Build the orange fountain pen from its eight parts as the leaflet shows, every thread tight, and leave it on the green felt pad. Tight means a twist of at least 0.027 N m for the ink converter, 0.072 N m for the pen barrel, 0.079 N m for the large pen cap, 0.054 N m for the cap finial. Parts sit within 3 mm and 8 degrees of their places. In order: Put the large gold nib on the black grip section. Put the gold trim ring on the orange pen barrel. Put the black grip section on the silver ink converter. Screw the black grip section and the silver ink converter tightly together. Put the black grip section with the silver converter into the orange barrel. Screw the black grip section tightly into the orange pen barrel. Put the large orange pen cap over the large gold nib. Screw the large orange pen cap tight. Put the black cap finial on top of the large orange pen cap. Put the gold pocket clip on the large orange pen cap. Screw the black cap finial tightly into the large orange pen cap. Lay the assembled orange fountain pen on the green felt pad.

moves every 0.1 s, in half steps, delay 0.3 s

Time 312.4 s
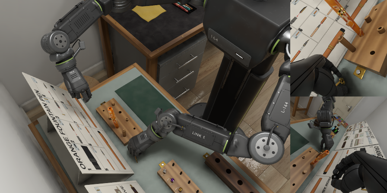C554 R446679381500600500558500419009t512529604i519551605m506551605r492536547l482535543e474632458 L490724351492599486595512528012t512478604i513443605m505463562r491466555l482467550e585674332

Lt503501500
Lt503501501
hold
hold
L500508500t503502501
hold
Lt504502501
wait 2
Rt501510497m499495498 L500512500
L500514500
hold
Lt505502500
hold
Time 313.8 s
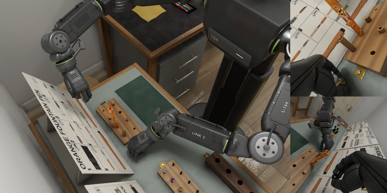C554 R446679381500600500558500419009t512529604i519551605m505551605r492536547l482535543e474632458 L490724351492599486595512528013t512478605i513443605m505463562r491466555l482467550e585674332

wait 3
L500510500508498498500t506501501
L498506499514496492500
L498506499514496492500t506501502
L499506502
hold
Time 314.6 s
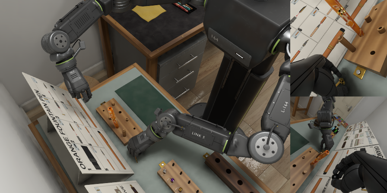C554 R446679381500600500558500419009t512530604i519551605m505551605r492536547l482535543e474632458 L490725351492599487595511528013t512479604i513443605m505463562r491466555l482467550e585674332

L502508504502500501500
hold
Lt507501500
hold
hold
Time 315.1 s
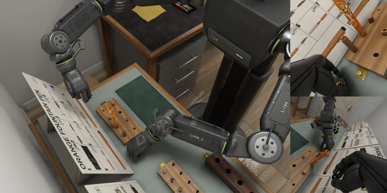C554 R446679381500600500558500419009t512530604i519551605m505551605r492536547l482535543e474632458 L490724350496600493595505530013t512479605i513443605m505463562r491466555l482467550e584673332

L501508505t507501500
L502508508
hold
Lt507501500
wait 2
L501506505
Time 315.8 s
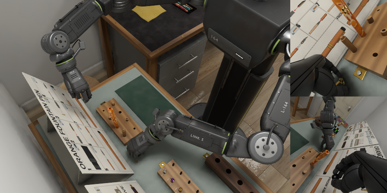C554 R446679381500600500558500419009t512530604i519551605m505551605r492536547l482535543e474632458 L490725351496600493595506530012t512478604i513443605m505463562r491466555l482467550e584673332

hold
hold
Lt506502501
hold
hold
L502506504t506503501
hold
Lt505503501
hold
Lt505504501
hold
hold
L502504504
L502502504t504504501
L502500504t504505501
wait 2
Lt502504500
Lt501503500
Lt500503500
Lt499502500
Lt498502500
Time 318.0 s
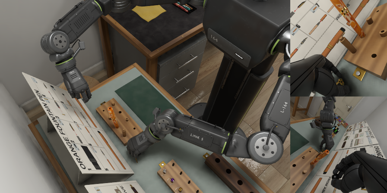C554 R446679381500600500558500419009t512530604i519551605m505551605r492536547l482535543e474632458 L490724351496600494595506530014t516480605i513443605m505463562r491466555l482467550e584673332

Lt498501500
L503502499t498501500
Lt497501501e497494498
L502502497
Lt497501501
Lt496500500
hold
Lt495500499
hold
